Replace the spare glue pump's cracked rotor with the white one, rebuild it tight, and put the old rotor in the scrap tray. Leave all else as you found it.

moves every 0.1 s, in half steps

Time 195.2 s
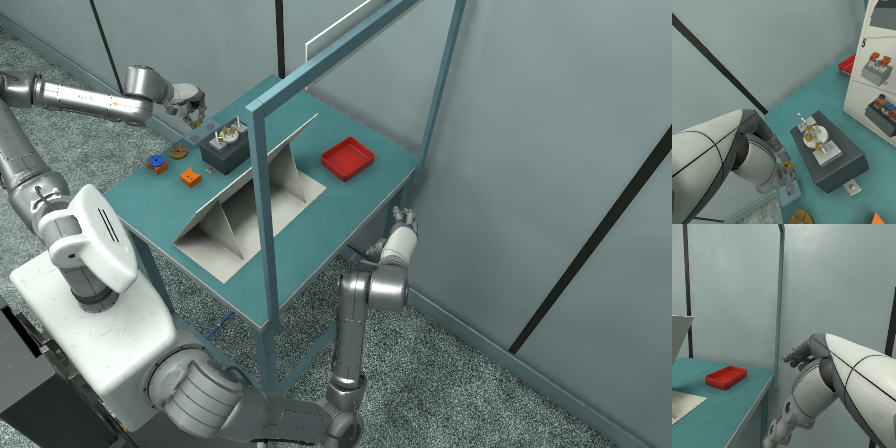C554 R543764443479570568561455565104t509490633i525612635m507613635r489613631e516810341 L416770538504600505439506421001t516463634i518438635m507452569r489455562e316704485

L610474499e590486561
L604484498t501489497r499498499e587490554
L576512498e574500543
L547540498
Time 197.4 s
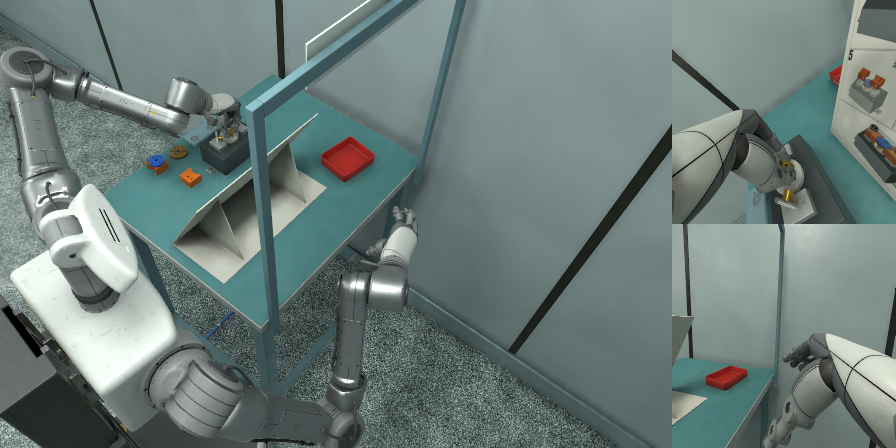C554 R543764443479570568561455565104t509490633i525612635m507613635r489613631e516810341 L439778538505600505439507421002t516462634i518438635m507451568r489453560e336705498

L499508497
L499508497
L499508497
L499506497
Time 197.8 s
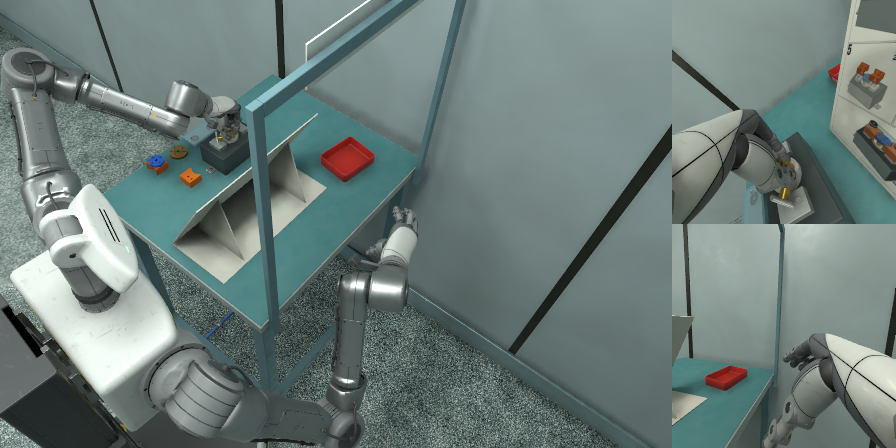C554 R543764443479570568561455565104t509490633i525612635m507613635r489613631e516810341 L439780538505600505439507421002t516462634i518438635m507451568r489453560e337706499

hold
hold
Lt501491497i501509497
L501498498t500496499i500504499
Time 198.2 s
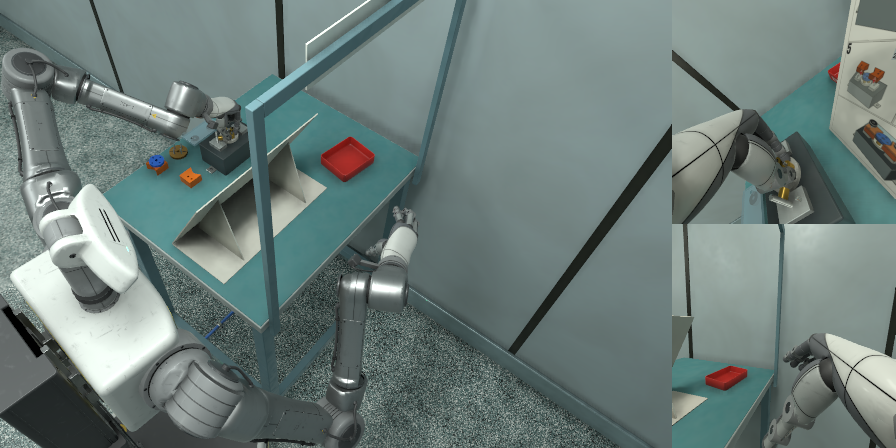C554 R543764443479570568561455565104t509490633i525612635m507613635r489613631e516810341 L439781538505600505439507421002t516462634i517438635m507451568r489453560e337706499

Lt500501500i500499500
L499498497500502500500
L499498497t500501500
L499498497500498500500t500501500i500499500
